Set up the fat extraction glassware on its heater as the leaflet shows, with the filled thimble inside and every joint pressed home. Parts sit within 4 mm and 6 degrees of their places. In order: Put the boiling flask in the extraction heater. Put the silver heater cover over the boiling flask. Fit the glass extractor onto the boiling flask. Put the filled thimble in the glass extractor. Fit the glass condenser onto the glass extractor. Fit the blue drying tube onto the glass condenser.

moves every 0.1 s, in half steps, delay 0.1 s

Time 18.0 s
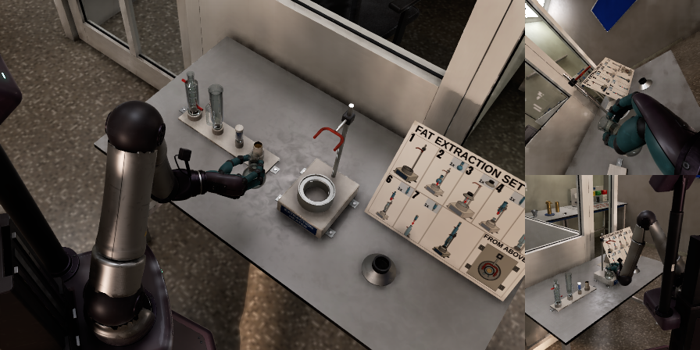C555 R510777449558521579581500441024t514527624i524566625m506566625r490543556l478542551e456686399

R604488488
R606492490
R606492490
R606494490
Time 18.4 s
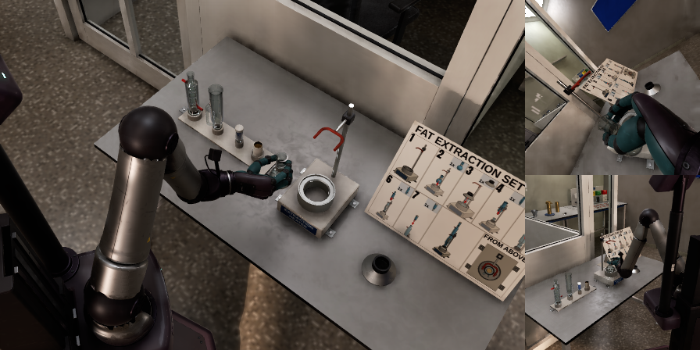C555 R526775448558521579581500441024t514527624i524566625m506566625r490543556l478542551e460685396

R603494490
R596500490
R580506492e533518508
R558516493
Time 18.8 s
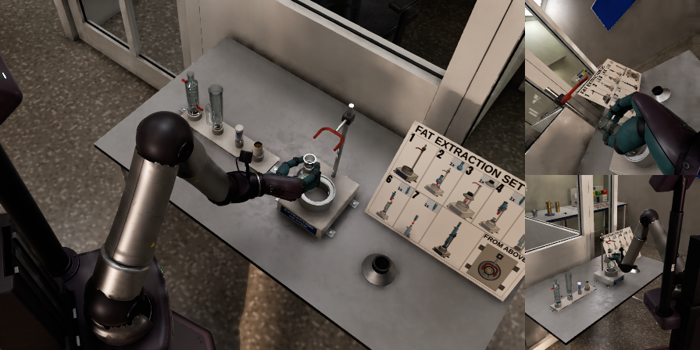C555 R543775447558521579581500441024t514527624i524566625m506566625r490543556l478542551e467687395

R534520496
R515518496
R505512496
R499506497
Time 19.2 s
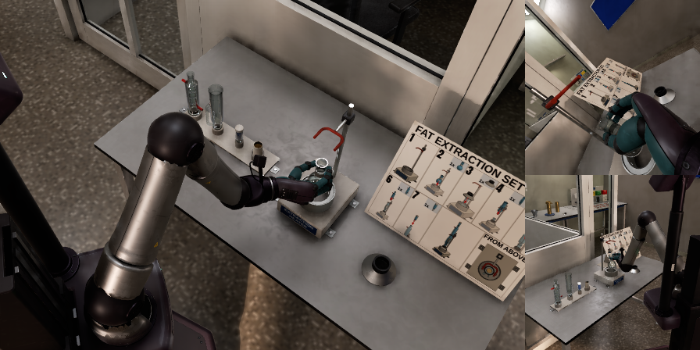C555 R549778447558521579581500441024t514527624i524566625m506566625r490543556l478542551e471690397

hold
hold
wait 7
R497498498503500499500
R498500499506500502500t505527491
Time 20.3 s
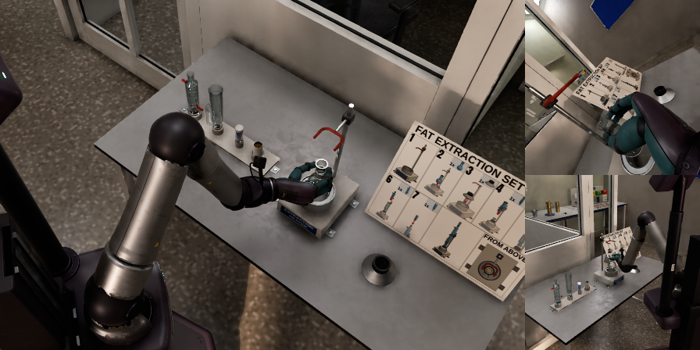C555 R549779447558521579581500441024t514527624i524566625m506566625r490543556l478542551e472691398

R498502499508500503500
R498506499509500504500
R498510499511500502500
R498518499511500502500i497485495
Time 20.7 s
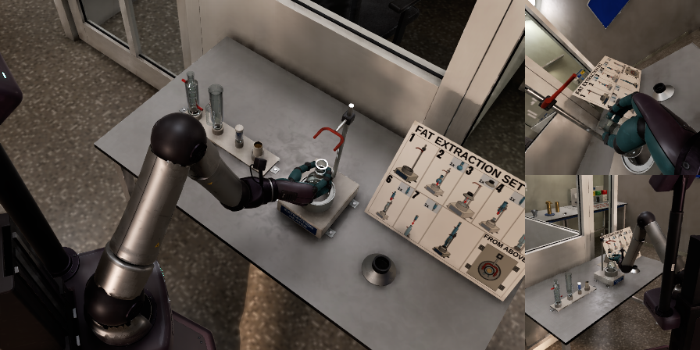C555 R549780447558519580581504441024t515527624i524566625m506566625r490543556l478542551e473691398

R498524499
R498532499
R498534499
R498534496
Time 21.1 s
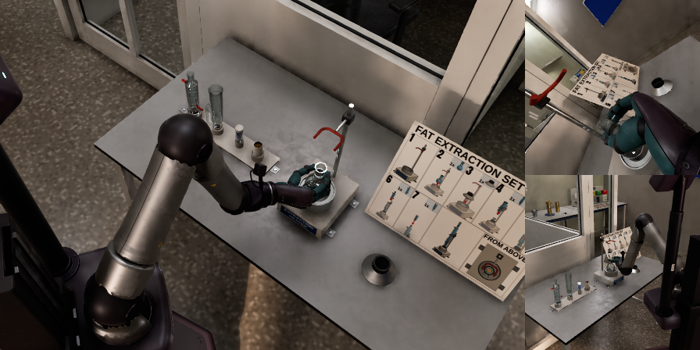C555 R549785447557516580580507441024t515527624i523567625m506566625r490543556l478542551e476696401

R499528497
R499520497
R498512499
hold
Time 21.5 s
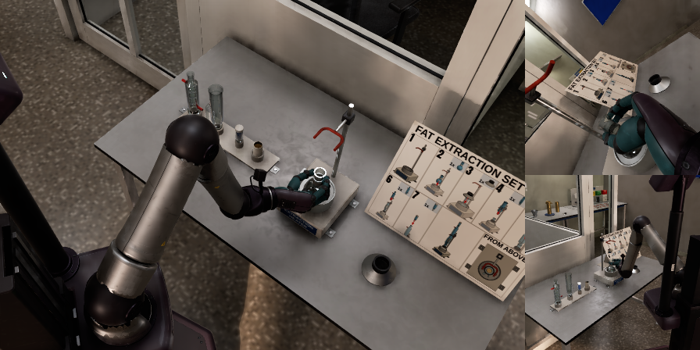C555 R549789447557516580580507441024t515527624i523566625m506566625r490543556l478542551e478699404

R497502498502500501500
hold
R498498499
hold
hold
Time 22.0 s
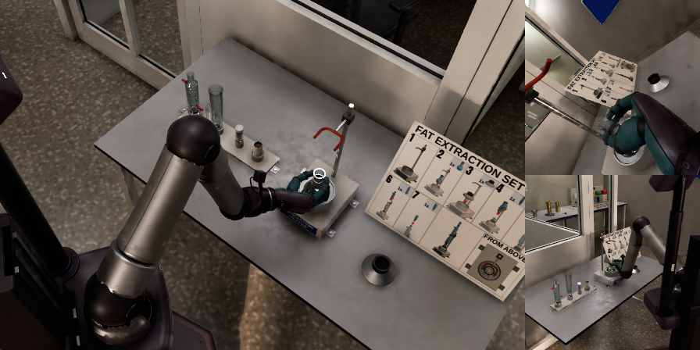C555 R549790447557516580580507441024t514527624i523566625m506566625r490543556l478542551e478699404

hold
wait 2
R499502497
R499504497
R499508497
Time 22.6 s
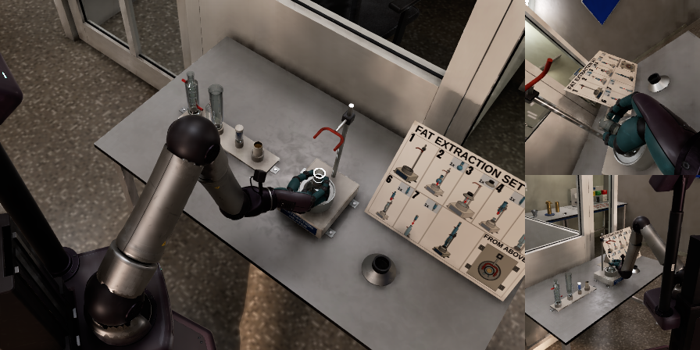C555 R549790447557516580580507441024t514527624i523566625m506566625r490543556l478542551e478699404

R498508499
hold
hold
hold
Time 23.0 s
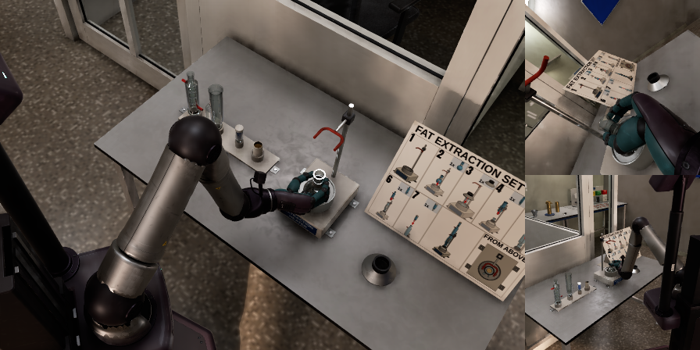C555 R549791447557516580580507441024t514527624i523566625m506566625r490543556l478542551e479700405

hold
R498500499
R498502499
hold
R499504497
hold
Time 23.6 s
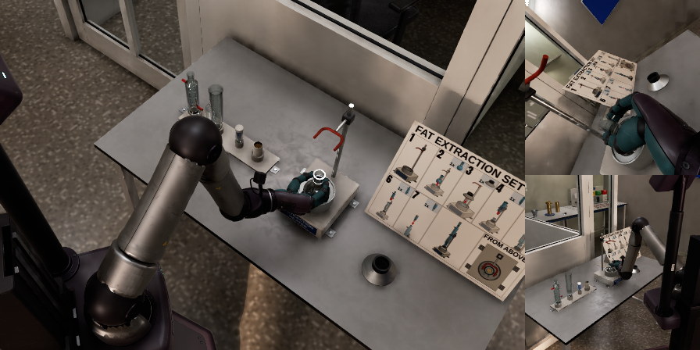C555 R549791447558516580580507441024t514527624i523566625m506566625r490543556l478542551e479701405

hold
R497504498
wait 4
R497504498
R496506499
R496508499
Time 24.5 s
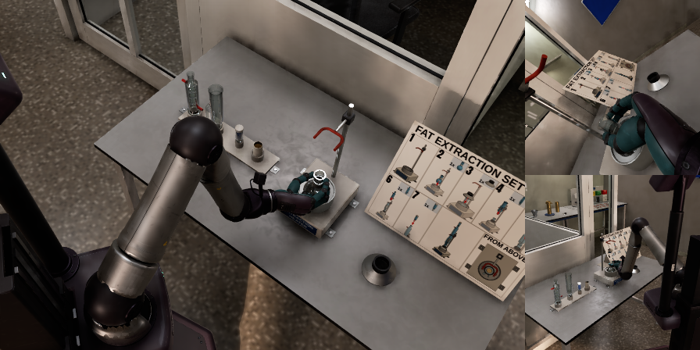C555 R549792447558515580580507441024t515528624i523566625m506566625r490543556l478542551e479701405

Rt503526491
R497508498
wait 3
R497506498
R496502499
R496500499
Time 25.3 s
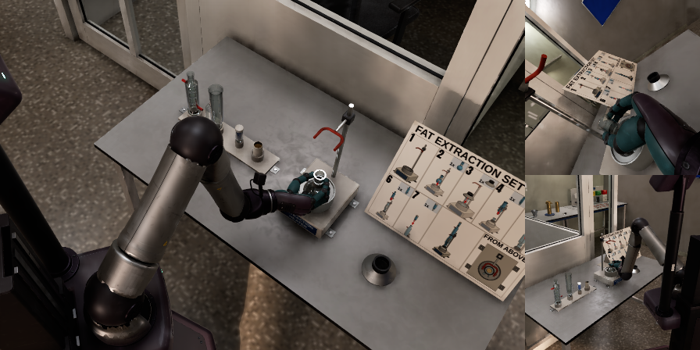C555 R549792447558515580580507441024t515528624i523567625m506566625r490543556l478542551e479701405

R496496499
R497492498
R497492498
hold
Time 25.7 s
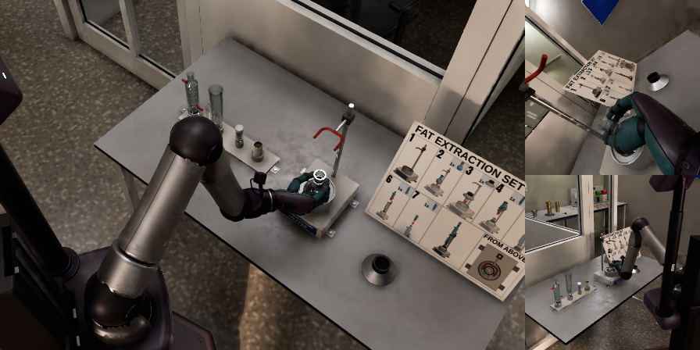C555 R549791447558516580580507441024t514528624i523567625m506567625r490543556l478542551e479700405

hold
Rt503519494i499488497m500491497
R497498498t501507498i500496499m500497499
Rt500499500i500501500m500501500
Rt500497500i500503500m500503500
Rt500495500i499504500m500504500
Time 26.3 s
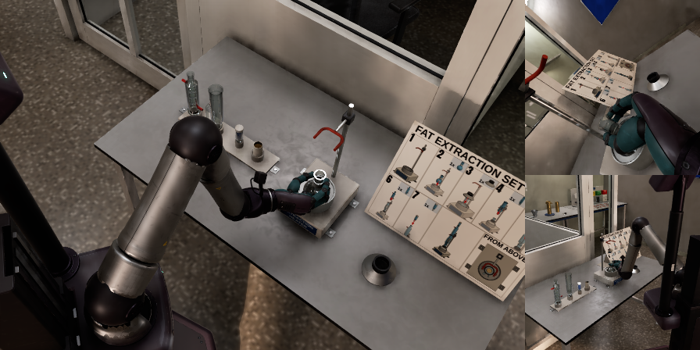C555 R549791447557516580580507441026t513527624i523568626m506568625r490543556l478542551e479700405

Rt501482500i500516500m500516500r500498503l500498504
Rt501485500i500516499m501518499r500499503l500499503
Rt501489500i501510499m501511499r500498507l501498506
Rt501497500i500501500m501501500r500499503l501500503
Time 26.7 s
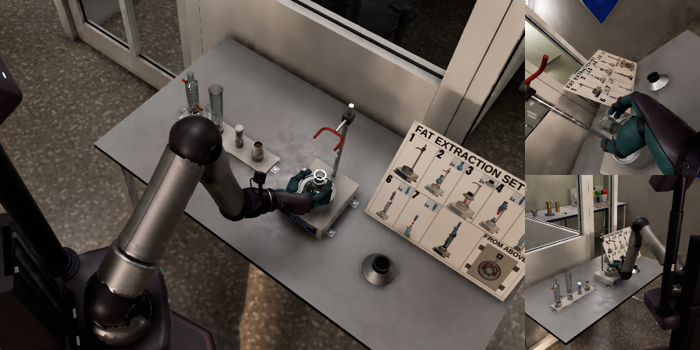C555 R549791447557516580581507441057t514512624i523584625m506585625r490542559l478541554e479700405

Rr500500502l500500503
Rr500500502l500500502
hold
hold
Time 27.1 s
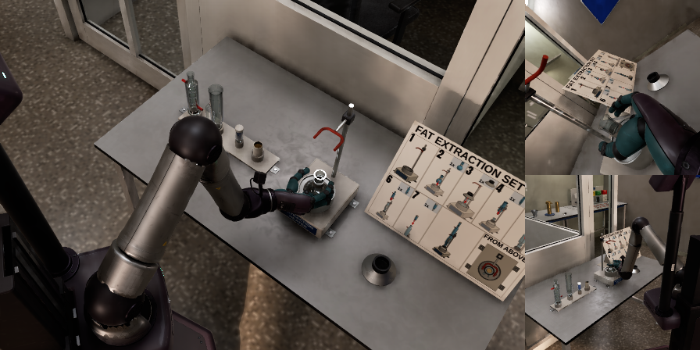C555 R549791447557516580580507441057t515510624i523583626m507583625r490541563l478540558e479700405

R496496495r500500502l500500501
R494496491t500499500i500501500m500501500
R485492480
R476488467t500498500i500502500m500502500r500499501l501499501
R469486457r500499501
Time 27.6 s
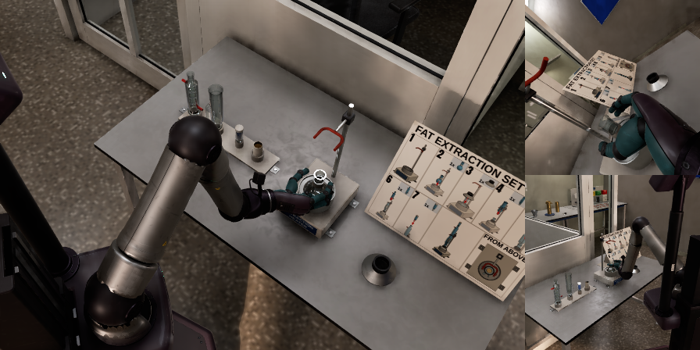C555 R548791446557516580580507441058t515510624i523583626m507583625r490541565l478540559e479700404

R467482449497502501500t500498500i500502500m500502500e481476485
R479484445492502504500
R497484440486502507500t500498500i500502500m500502500
R523488438478504512500
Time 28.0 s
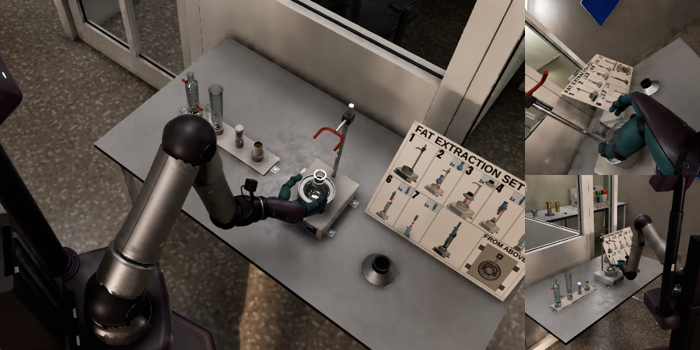C555 R543789438558518580580507440062t515508624i523585626m507585625r490540566l479539560e476695401

R544488435470504516500t500498500i500502500m500502500
R558490435466506518500
R565494435463504519500i500502500
R570502436464504521500t500499500m500501500
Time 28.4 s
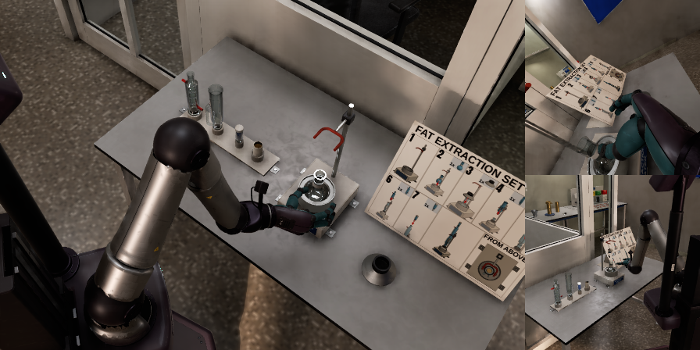C555 R551788427557537573578503437066t515506624i523587626m507587625r490540566l479539560e474687391

R572514436467506521500
R574526434470506523500
R575538432473506523500t500499500
R576544431474506524500e534522506
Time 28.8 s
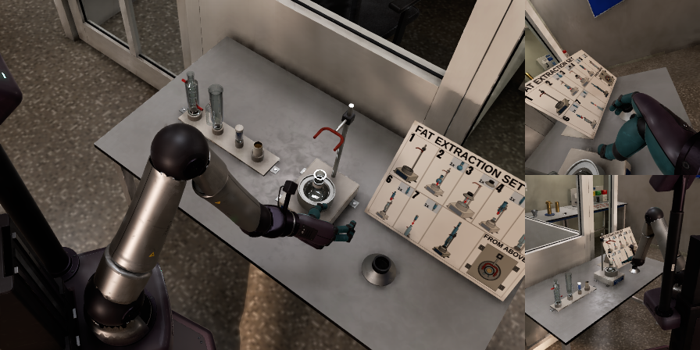C555 R561791417554554564576501435067t515506624i523588626m507588625r490540566l479539560e475686388

R577546429475506522500
R577548432475506522500
R576546433475504522500i500501500m500501500
R571544437477504520500
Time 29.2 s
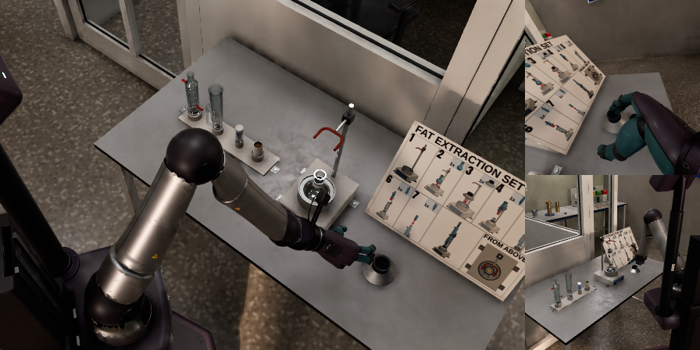C555 R574799406548570553574501433068t515505624i523588626m507588625r490540566l479539560e482690389

R561538445479504517500
R543526461485504512500
R526514476490502508500
R512506486
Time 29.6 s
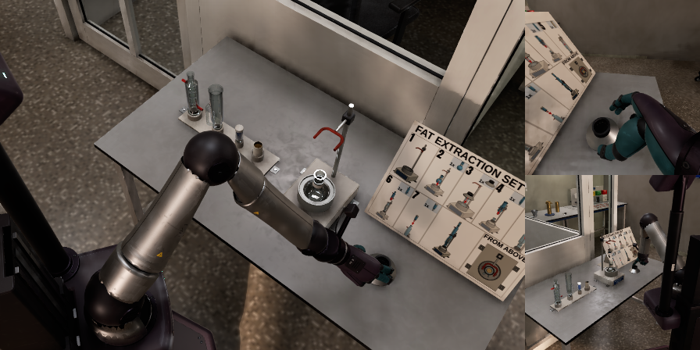C555 R585806396541580543572500431069t515505624i523589626m507589625r490540566l479539560e487697394

hold
hold
hold
hold
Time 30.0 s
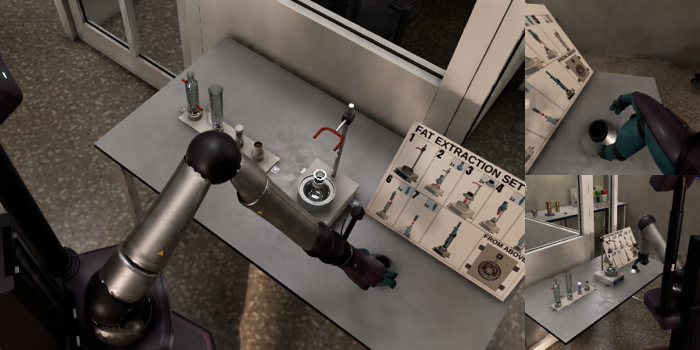C555 R586807395540582541572500431069t515505624i523589626m507589625r490540566l479539560e488699395

R500500500
R502504501t500501500i500501500
R506512506t500506500i500499500m500497500l500500499
R510522509t500503500i500497500l500501500
R514530515t500506500i500498500l500500499
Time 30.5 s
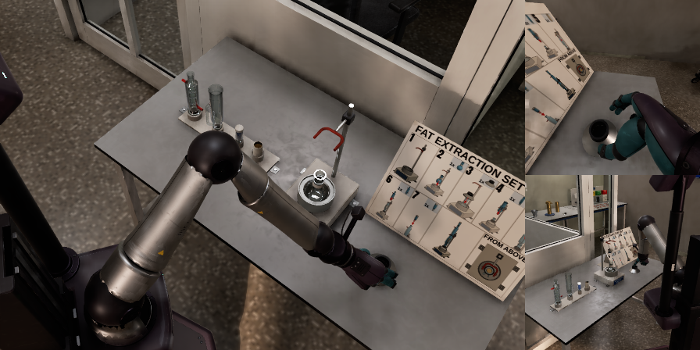C555 R587809395540582541572500431065t515508624i523589626m507588625r490540566l479539559e488700396

R517534518t501514499i500493500m499493499r500500497l500500498
R517532518t500502500i501500500m500499500r499500500l500499500
R515528517t500509500i500495500m500494500r500500499l500500499
R509520511t499492501i500500499m500502501r500500502l500500502
